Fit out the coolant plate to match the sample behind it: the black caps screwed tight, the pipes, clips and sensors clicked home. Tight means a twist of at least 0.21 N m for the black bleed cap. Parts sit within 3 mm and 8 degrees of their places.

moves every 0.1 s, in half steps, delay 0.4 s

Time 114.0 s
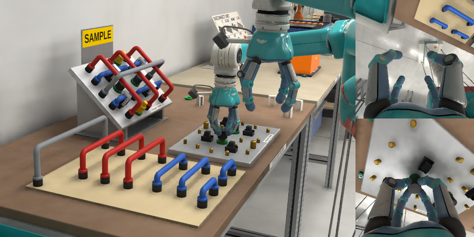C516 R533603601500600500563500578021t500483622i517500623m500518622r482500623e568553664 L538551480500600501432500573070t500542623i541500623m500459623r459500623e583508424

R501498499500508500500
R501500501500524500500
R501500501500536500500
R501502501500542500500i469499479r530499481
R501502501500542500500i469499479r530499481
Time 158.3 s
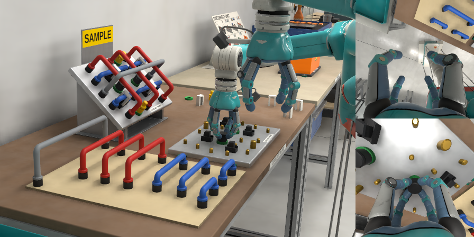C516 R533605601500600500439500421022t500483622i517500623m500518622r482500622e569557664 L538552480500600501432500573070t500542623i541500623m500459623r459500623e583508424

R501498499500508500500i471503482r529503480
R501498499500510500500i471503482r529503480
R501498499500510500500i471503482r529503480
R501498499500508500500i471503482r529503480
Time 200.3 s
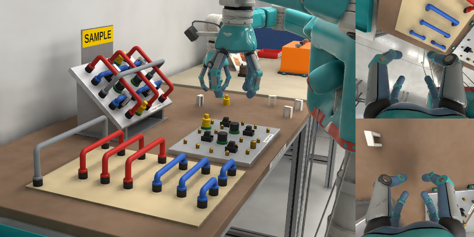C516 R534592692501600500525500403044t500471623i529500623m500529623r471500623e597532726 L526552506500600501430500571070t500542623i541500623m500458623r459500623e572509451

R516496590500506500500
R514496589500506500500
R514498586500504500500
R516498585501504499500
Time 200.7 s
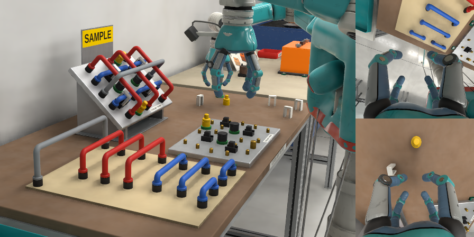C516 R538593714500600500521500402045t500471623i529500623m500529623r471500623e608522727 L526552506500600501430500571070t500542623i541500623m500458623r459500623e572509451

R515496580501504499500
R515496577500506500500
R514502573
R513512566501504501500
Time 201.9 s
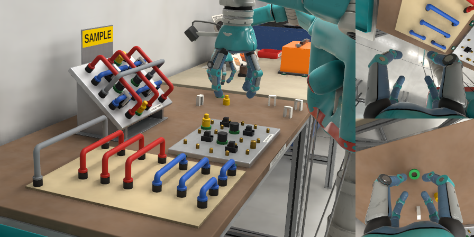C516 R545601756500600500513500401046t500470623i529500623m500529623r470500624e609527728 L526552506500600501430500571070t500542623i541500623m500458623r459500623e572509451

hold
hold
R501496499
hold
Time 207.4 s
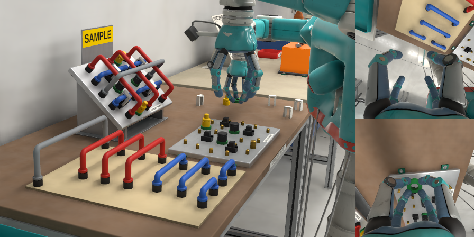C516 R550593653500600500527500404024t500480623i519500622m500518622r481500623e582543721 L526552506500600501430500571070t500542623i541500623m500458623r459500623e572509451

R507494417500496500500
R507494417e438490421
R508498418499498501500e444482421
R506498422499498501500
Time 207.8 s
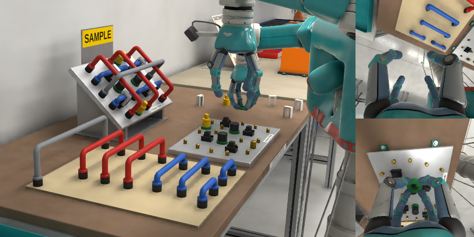C516 R552593632501600500529500404024t500480623i519500622m500518622r481500623e559552702 L526552506500600500430500571070t500542623i541500623m500458623r459500623e572509451

R506498425
R506498431500498500500
R506498434500496500500
R507498438
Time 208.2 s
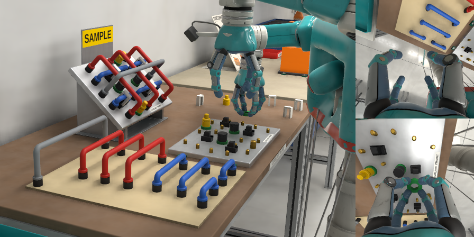C516 R552594614500600500531500405024t500480623i519500622m500518622r481500623e547549686 L526552506500600500430500571070t500542623i541500623m500458623r459500623e572509451

R508502442499498501500
R506512452499496501500
R504524465
R501530483499498499500
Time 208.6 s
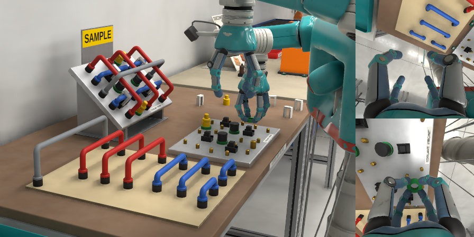C516 R553594600501600501533500405024t500480623i519500622m500518622r481500623e541550670 L526552506500600501430500571070t500542623i541500623m500458623r459500623e572509451

R502532496500498500500
R501520501
R503506500
hold
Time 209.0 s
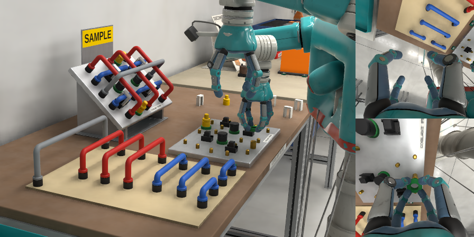C516 R553599592501600500535500406024t500480623i519500622m500518622r481500623e540554663 L526552506500600501430500571070t500542623i541500623m500458623r459500623e572509451

hold
Ri486501494r514501494
Ri486501494r514501494
Ri486501494r514501494
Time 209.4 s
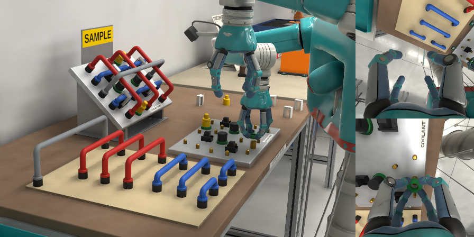C516 R554602592500600500535500406024t500480623i519500622m500518622r481500623e541555663 L526552506500600501430500571070t500542623i541500623m500458623r459500623e572509451

R500500500i486501494r514501494
R500502497i486501494r514501494
R500504497i486501494r514501494
R500506497i486501494r514501494
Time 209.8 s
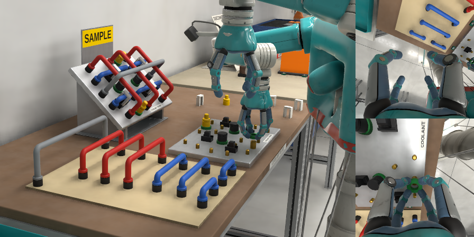C516 R554602592500600500535500406024t500480623i519500622m500518622r481500623e541555663 L526552506500600501430500571070t500542623i541500623m500458623r459500623e572509451

R501506499i486501493r514501493
R503506500i486501493r514501493
R503506500i486501493r514501493
R500506500i486501494r514501494
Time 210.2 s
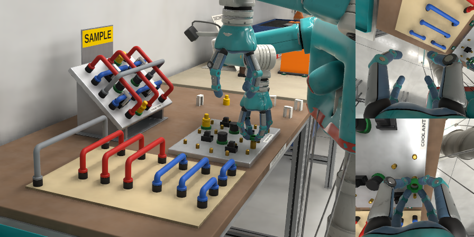C516 R553603592500600500535500406024t500480623i519500622m500518622r481500623e541556662 L526552506500600501430500571070t500542623i541500623m500458623r459500623e572509451

R500506500i486501494r514501494
R503504500i486501494r514501494
R503504500i486501493r514501493
R500506500i486501493r514501493
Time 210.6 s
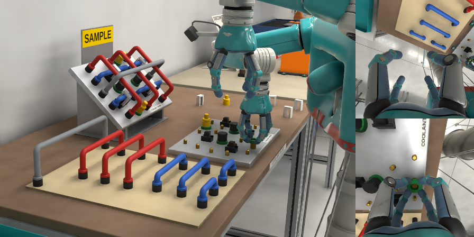C516 R553605592500600500535500406024t500480623i519500622m500518622r481500623e541557662 L526552506500600501430500571070t500542623i541500623m500458623r459500623e572509451

R500506500i486502493r514502493
R503506500i486502494r514502494
R503506500i486502494r514502494
R501504501i486502494r514502494
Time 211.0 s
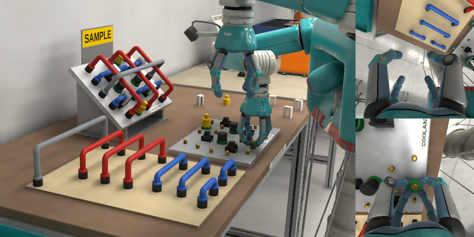C516 R553607591500600500535500406024t500480623i519500622m500518622r481500623e541558663 L526552506500600501430500571070t500542623i541500623m500458623r459500623e572509451

R500502500i486502493r514502493
R500502500i486502493r514502493
Ri486502493r514502493
Ri486502494r514502494
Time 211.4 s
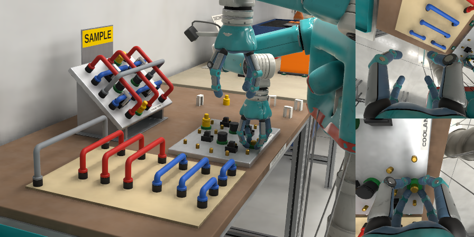C516 R554609591500600500535500406024t500480623i519500622m500518622r481500623e542559663 L526552506500600501430500571070t500542623i541500623m500458623r459500623e572509451

Rt500509496i486502494r514502494
Ri486502494r514502494
Ri486502493r514502494
Ri486502493r514502494
Ri486502493r514502494
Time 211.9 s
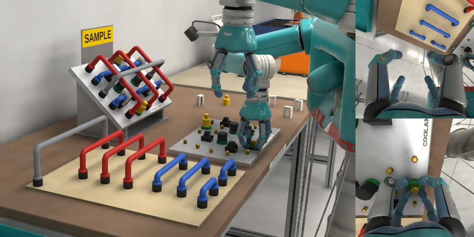C516 R553610591500600500535500406024t500480623i519500623m500518622r481500623e542559663 L526552506500600501430500571070t500542623i541500623m500458623r459500623e572509451

Rt500508497i488502495m500488495r512502495
Rt500503499i495501498m500495498r505501498
Rt500499500i501500500m500501500r499500500
Rt500498500i502500500m500502500r498500500
Rt500497500i503500500m500503500r497500500
Rt500496500i504500500m500504500r496500500
Rt500492500i508500500m500509500r491500500
Rt500491501i509500501m500510501r490500501
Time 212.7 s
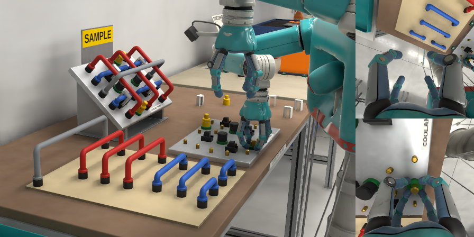C516 R553610591500600500535500406028t500479623i521500623m500520623r480500623e542559663 L526552506500600501430500571070t500542623i541500623m500458623r459500623e572509451

Rt500492501i508500501m500510501r490500501
Rt500494501i507500501m500508501r492500501
hold
Rt500500499i500500499m500501500r499500500
Rt500506498i492500498m500492498r508500498
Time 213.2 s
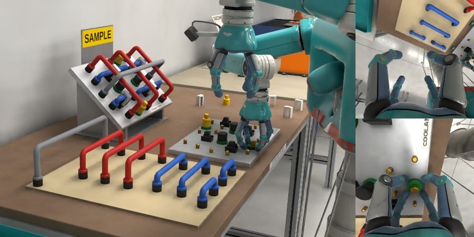C516 R553610591500600500535500406044t500471623i528500623m500528623r472500623e542559663 L526552506500600501430500571070t500542623i541500623m500458623r459500623e572509451

Rt500511497i486500496m500485496r514500496
Rt500511497i484500495m500483495r516500495
Rm500489496
Rt500494502i509500503m500509503r492500503
Rt500491503i512500504m500512504r489500504
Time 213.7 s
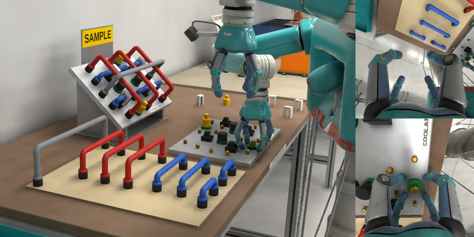C516 R553610591500600500535500406043t500472622i527500622m500528622r472500622e542560663 L526552506500600501430500571070t500542623i541500623m500458623r459500623e572509451

R501490501t500491503i513500504m500513504r488500504
R501476501t500496502i507500502m500507502r493500502
R500462500t500500501i501500501m500502501r498500501
R503454500t500501500i498500500m500498500r501500500
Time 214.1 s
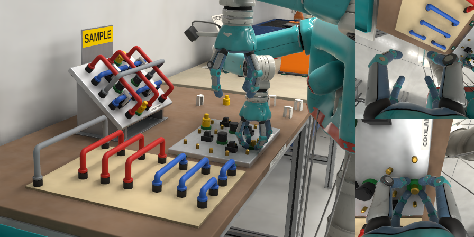C516 R553610591500600500535500406028t500478620i520500620m500520620r480500620e542560663 L526552506500600501430500571070t500542623i541500623m500458623r459500623e572509451

R504450502i498500499r502500499
R502446506i498500499m500498499
R500446516
R499456535e499460535
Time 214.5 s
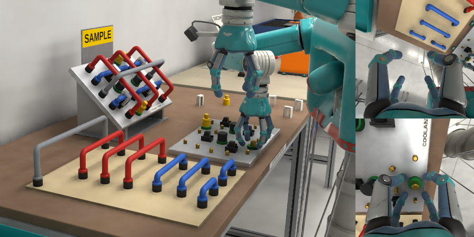C516 R553605592500600500535500406047t500471624i531500624m500531624r469500624e541556663 L526552506500600501430500571070t500542623i541500623m500458623r459500623e572509451

R499470554500502500500e505454557
R500484567
R500494572501502499500
R499496578501502499500
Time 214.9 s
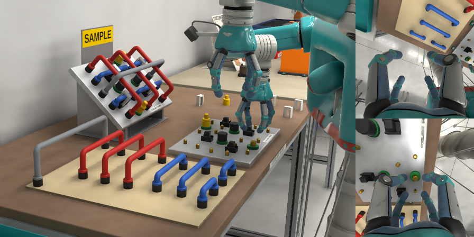C516 R553594594500600500535500406044t500471623i529500623m500529623r471500623e540549666 L526552506500600501430500571070t500542623i541500623m500458623r459500623e572509451

R498496582500502500500
R498498582500504500500
R499498584
R498498585
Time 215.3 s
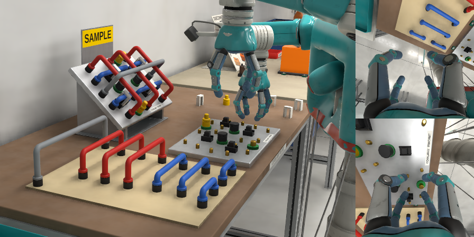C516 R553592609501600500534500406044t500471623i529500623m500528623r471500623e545545682 L526552506500600501430500571070t500542623i541500623m500458623r459500623e572509451

R497498588500502500500
R497498588500504500500
R497498591
R498498595500502500500
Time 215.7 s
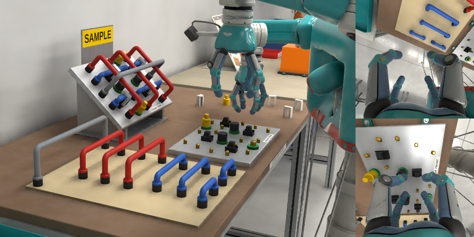C516 R553592624500600500532500405044t500471623i529500623m500529623r471500623e553543696 L526552506500600501430500571070t500542623i541500623m500458623r459500623e572509451

R497496596500502500500t500501500
R496494595501502501500
R493494592501504501500
R496496589
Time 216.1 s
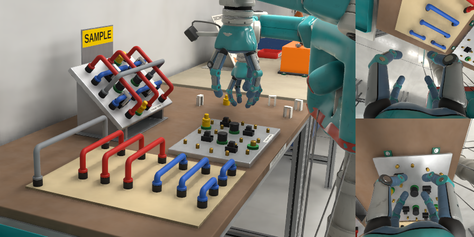C516 R552592643501600500530500405044t500471623i529500623m500529623r471500623e570539713 L526552506500600501430500571070t500542623i541500623m500458623r459500623e572509451

R497498591500502500500
R497500591500502500500
R499500589501502499500
R499498589501504499500
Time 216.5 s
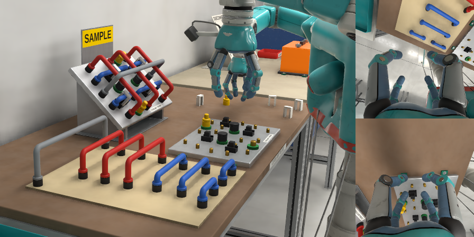C516 R551592663500600500528500404043t500472623i529500623m500529623r471500623e591529724 L526552506500600501430500571070t500542623i541500623m500458623r459500623e572509451

R499496589
R499496586
R498496585501502501500
R496496583501504501500
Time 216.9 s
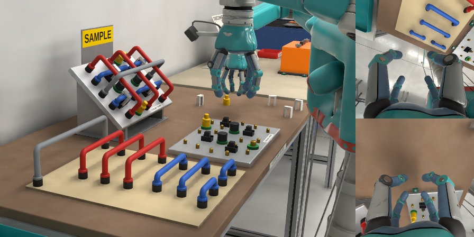C516 R551592685501600500526500404043t500472623i529500623m500529623r471500623e609518726 L526552506500600501430500571070t500542623i541500623m500458623r459500623e572509451

R497496578
R497496575500502500500
R497500572
R497508566
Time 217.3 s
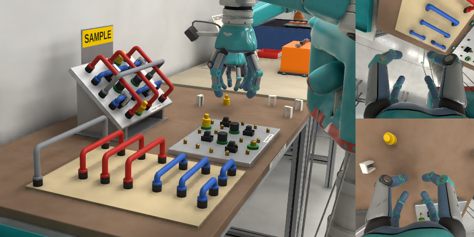C516 R550592704500600500524500403043t500472623i529500623m500529623r471500623e615513724 L526552506500600501430500571070t500542623i541500623m500458623r459500623e572509451

R498520555
R498536534
R500548518
R500550506
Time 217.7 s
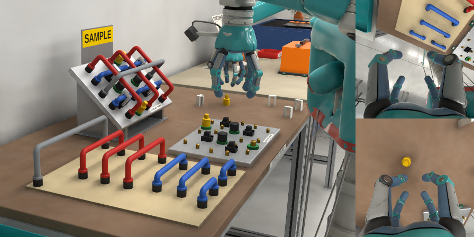C516 R550593720500600500523500403043t500472623i529500623m500529623r471500623e616512724 L526552506500600501430500571070t500542623i541500623m500458623r459500623e572509451

R500544500
R501538499
R501528499
R501514499
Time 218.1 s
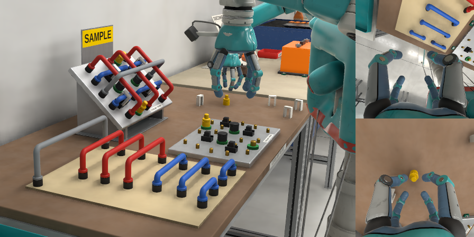C516 R549600726501600500523500403043t500472623i529500623m500529623r471500623e614515725 L526552506500600501430500571070t500542623i541500623m500458623r459500623e572509451

hold
hold
R501498501
R500502503t500504500i496500500m500496500r503500500
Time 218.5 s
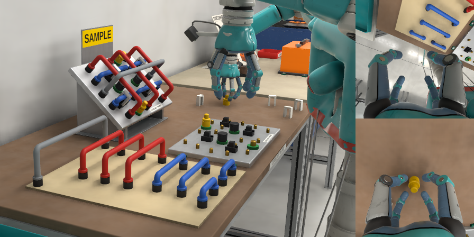C516 R549609726500600500523500403043t500472623i529500623m500529623r471500623e612519726 L526552506500600501430500571070t500542623i541500623m500458623r459500623e572509451

Rt500505500i495500500r504500500
Rt500505500m500495500
Rt500505500i495500500m500495500r504500500
Rt500505500i495500500m500495500r504500500
Rt500505500i495500500m500495500r504500500
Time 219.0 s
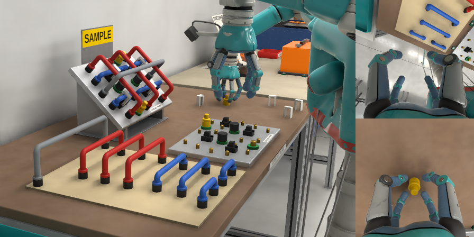C516 R549610727500600500523500403042t500473623i528500623m500528623r472500623e611520726 L526552506500600501430500571070t500542623i541500623m500458623r459500623e572509451

Rt500505500i495500500m500495500r504500500
Rt500505500i495500500m500495500r504500500
Rt500505500i495500500m500495500r504500500
Rt500500499i495500500m500500499r504500500
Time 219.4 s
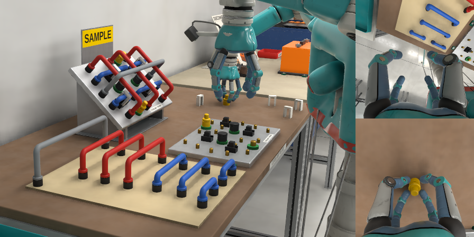C516 R549610727500600500523500403028t500480623i522500623m500522623r477500623e611520726 L526552506500600501430500571070t500542623i541500623m500458623r459500623e572509451

Rt500500499i495500500m500500499r499500500
Rt500507497i493500497m500491496r507500497
Rt500517492i480500488m500477488r521500489
Rt500525485i469500477m500466478r533500478
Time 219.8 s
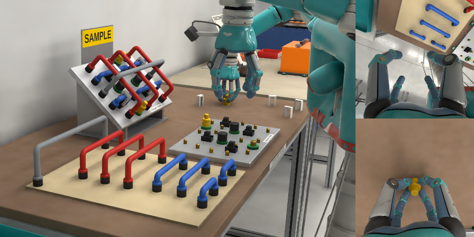C516 R549610727500600500523500403022t500484624i516500624m500519624r480500623e611520726 L526552506500600501430500571070t500542623i541500623m500458623r459500623e572509451

Rt500526482i467500473m500464473r536500473
R500494500t500525483i469500475r535500474
R500478500t500524484i470500476m500464473
R500458500t500523484
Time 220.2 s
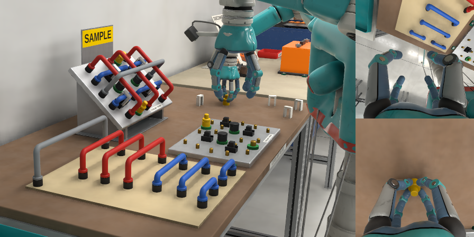C516 R549610727500600500523500403018t500487623i513500622m500518623r481500623e611520726 L526552506500600501430500571070t500542623i541500623m500458623r459500623e572509451

R501444499
R502436496
R504434486
R506438473
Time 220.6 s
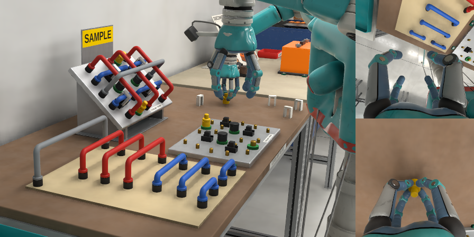C516 R549608727500600500523500403017t500487622i512500622m500518623r481500623e612519726 L526552506500600501430500571070t500542623i541500623m500458623r459500623e572509451

R507460451i471501477m499464473r536501473
R507480430i471501477m499464473r536501473
R507492417500498500500i471501477m499464473r536501473
R504496411i471501477m498464474r536501473
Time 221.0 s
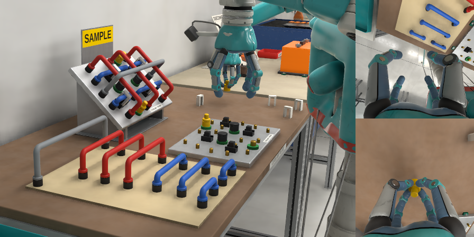C516 R549594724500600500523500403017t500487622i512500622m500518623r481500623e616512724 L526552506500600501430500571070t500542623i541500623m500458623r459500623e572509451

R504496405499498499500i471501477m498464474r536501473
R506496404499496499500i471501477m498464473r536501472
R505496400i471501477m498464473r536501472
R505496397499498501500t499523485i471501478m498464474r536501473
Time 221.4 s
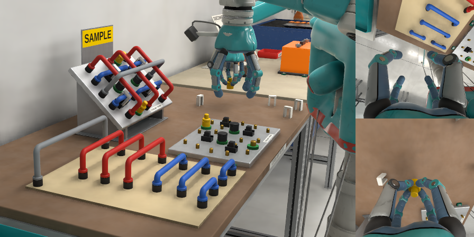C516 R550591707500600501524501403017t500488622i512500621m500518623r481500623e616512724 L526552506500600501430500571070t500542623i541500623m500458623r459500623e572509451

R506496396499498501500t499523485i471502478m498464474r536501473e440542502
R508498394500498500500t499523485i471502478m498464474r536502473
R507498393500498500500t499522485i471502478m497464474r536502473
R504498393i471502477m497464473r536502472
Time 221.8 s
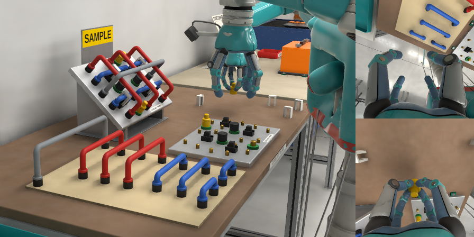C516 R551591685500600500526500403017t500488622i512500621m500518623r481500623e608519726 L526552506500600501430500571070t500542623i541500623m500458623r459500623e572509451

R504496393497498500500t499522485i471502478m497464473r536502472
R507496393499496499500t499522485i471502478m497464473r536502472e391548449
R509496396t499522485i471502478m497464473r536502471
R508496397500498500500t499522485i472502478m497464473r536502471
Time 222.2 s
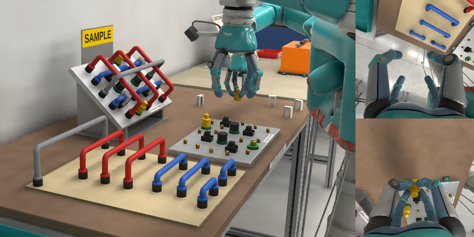C516 R552591665500600501527501404017t500488622i512500621m500518623r481500623e595528725 L526552506500600501430500571070t500542623i541500623m500458623r459500623e572509451

R506494401499498501500t499522485i472502478m497464473r536502472
R505492403499498501500t499522485i472502478m497464473r535502473
R506494407500498500500t499522486i472502479m497464474r536502473
R506496410500498500500t499522485i472503479m497464473r536502472
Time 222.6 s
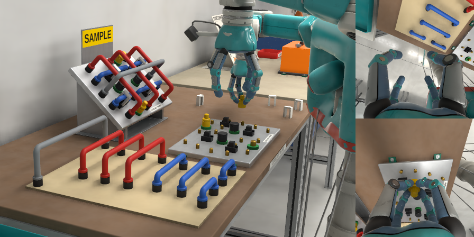C516 R552591643501600500529500404016t500488622i512500621m500518623r481500622e572539715 L526552506500600501430500571070t500542623i541500623m500458623r459500623e572509451

R505496412499498501500t499522485i472503479m497464473r536502472
R507494417499498501500t499522485i472503479m496464473r536502472
R506494422500496500500t499522486i473503480m496464474r536502473
R506496428t499521486i473503480m496464474r536503473
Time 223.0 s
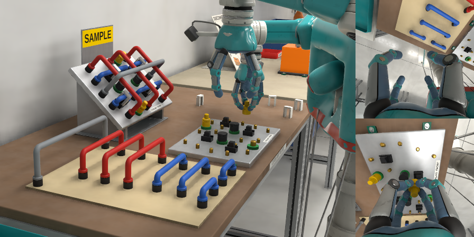C516 R553591622500600500531500405016t500488622i512500621m500518623r481500622e553545696 L526552506500600501430500571070t500542623i541500623m500458623r459500623e572509451

R506500434t499521486i473503480m496464473r536503472
R505506442499498501500t499521486i473503480m496464473r536503472
R506516455t499521486i473503480m496464473r536503472
R503524470499498501500t499521486i473503480m496464473r536503472
